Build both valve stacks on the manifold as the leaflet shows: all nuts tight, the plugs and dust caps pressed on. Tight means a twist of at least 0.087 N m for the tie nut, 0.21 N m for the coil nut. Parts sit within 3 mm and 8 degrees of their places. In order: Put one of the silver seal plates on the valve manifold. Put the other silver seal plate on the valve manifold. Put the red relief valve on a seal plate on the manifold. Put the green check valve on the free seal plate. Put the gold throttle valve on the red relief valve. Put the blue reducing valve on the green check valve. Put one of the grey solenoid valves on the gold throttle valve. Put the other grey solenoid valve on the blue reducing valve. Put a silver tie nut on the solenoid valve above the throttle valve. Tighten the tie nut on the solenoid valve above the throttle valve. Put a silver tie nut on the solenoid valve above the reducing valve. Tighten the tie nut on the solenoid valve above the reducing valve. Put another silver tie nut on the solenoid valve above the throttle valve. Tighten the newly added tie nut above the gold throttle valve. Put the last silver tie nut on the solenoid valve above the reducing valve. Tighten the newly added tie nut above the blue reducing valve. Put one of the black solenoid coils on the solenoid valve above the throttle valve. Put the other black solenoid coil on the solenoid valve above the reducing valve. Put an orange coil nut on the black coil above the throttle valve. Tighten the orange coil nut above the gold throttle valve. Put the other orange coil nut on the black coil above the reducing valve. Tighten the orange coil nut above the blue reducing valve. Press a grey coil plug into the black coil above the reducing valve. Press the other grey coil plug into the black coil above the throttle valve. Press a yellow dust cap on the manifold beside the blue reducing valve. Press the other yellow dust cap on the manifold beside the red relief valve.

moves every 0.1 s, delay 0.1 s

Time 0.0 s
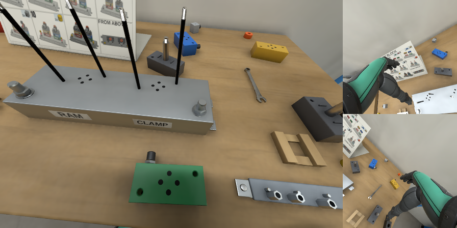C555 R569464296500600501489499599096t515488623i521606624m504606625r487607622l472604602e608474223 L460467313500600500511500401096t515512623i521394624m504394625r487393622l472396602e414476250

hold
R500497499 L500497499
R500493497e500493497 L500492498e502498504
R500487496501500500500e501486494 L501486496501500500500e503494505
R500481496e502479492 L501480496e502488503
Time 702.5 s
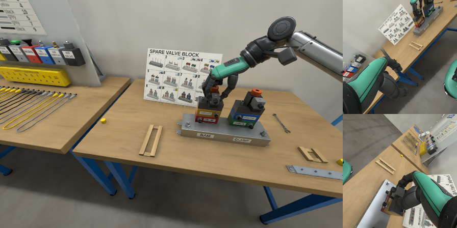C541 R541556340498600503401497515022t515530624i522566625m507567625r490543556l478542551e612535274 L413531260500600500460500408054t515488624i524419625m506418626r491460566l478461559e387527170

R496502499
R496501499t506534485i499482494m498483493
R497500499
R499501500
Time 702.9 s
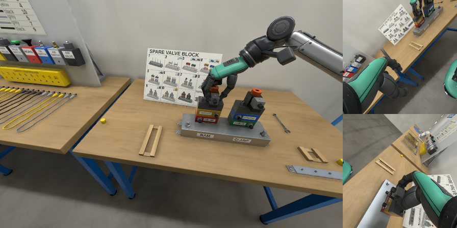C541 R540555340498600503401498515022t515529624i523566625m506566625r490543556l478542551e611535274 L413531260500600500460500408054t515488624i524419625m506418626r491460566l478461559e387527170

R499502500
R499503499
hold
R500504500
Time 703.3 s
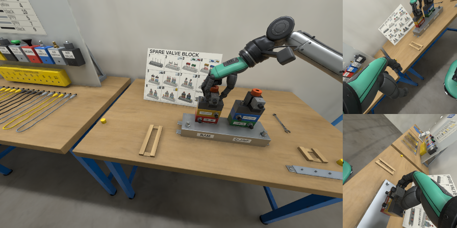C541 R540556340498600504401497515022t516529624i523566625m506566625r490543556l478542551e611535274 L413531260500600500460500408054t515488624i524419625m506418626r491460566l478461559e387527170

R499503500
R498502500
hold
R499501501
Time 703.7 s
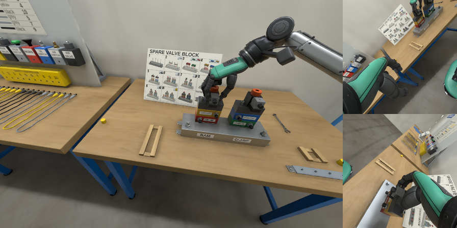C541 R540556340498600503401498515022t516529624i523566625m506566625r490543556l478542551e611535274 L413531260500600500460500408054t515488624i524419625m506418626r491460566l478461559e387527170

R499500501
hold
R499500502t503534485
R500499502
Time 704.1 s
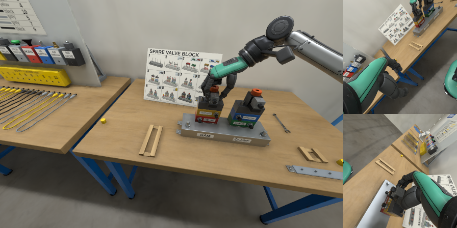C541 R540555340498600503401498515022t517529624i523566625m506566625r490543556l478542551e611535274 L413531260500600500460500408054t515488624i524419625m506418626r491460566l478461559e387527170

R501501501
R501502501
R501503501
hold
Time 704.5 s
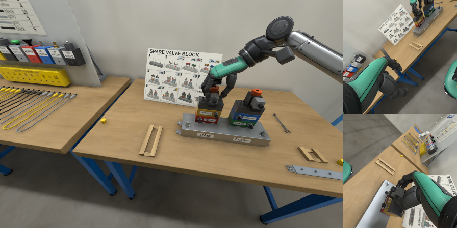C541 R540556341498600503401497515022t516529624i524566625m506566625r490543556l478542551e611535275 L413531260500600500460500408054t515488624i524419625m506418626r491460566l478461559e387527170

R502504501
hold
R503503501
R504502501t502534485
R504502502
R505501501
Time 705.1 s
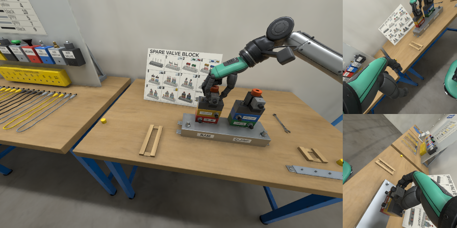C541 R541555341498600503401497515022t516530624i524566625m506566625r490543556l478542551e611535274 L413531260500600500460500408054t515488624i524419625m506418626r491460566l478461559e388527170

R502501501
R500502501
R500503501
R500504501
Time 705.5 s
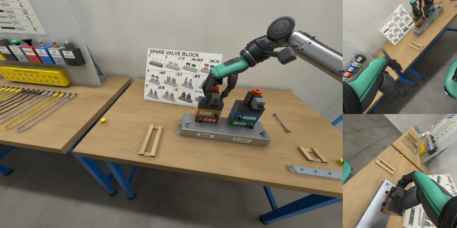C541 R541555340498600503401497515022t515530624i524566625m506566625r490543556l478542551e611535274 L413531260500600500460500408054t515488624i524419625m506418626r491460566l478461559e387527170

hold
R501504501
R503503501t502533485
hold
R503503502
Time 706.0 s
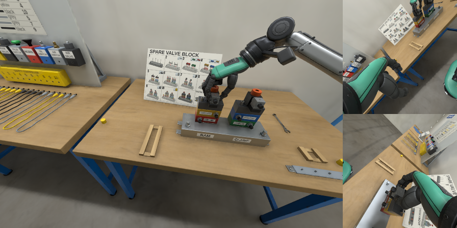C541 R541556340498600503401497515022t515530624i524566625m506567625r490543556l478542551e612535274 L413531260500600500460500408054t515488624i524419625m506418626r491460566l478461559e388527170

R504501501
R503502500
R501503499
hold
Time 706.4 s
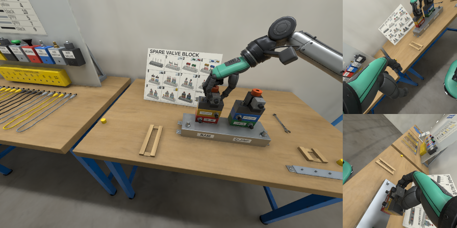C541 R542555340498600503401497515022t514530623i524566625m506567625r490543556l478542551e612535274 L413531260500600500460500408054t515488624i524419625m506418626r491460566l478461559e388527170

R501504500
hold
R502504500
R503503499
hold
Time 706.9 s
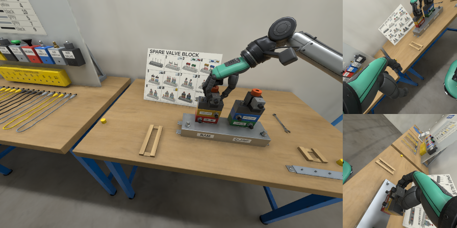C541 R542556340498600504401497515022t514530623i524566625m506567625r490543556l478542551e612536273 L413531260500600500460500408054t515488624i524419625m506418626r491460566l478461559e388527170

R503502498
R502501499t505533486m500481492
R501502500
R501503500
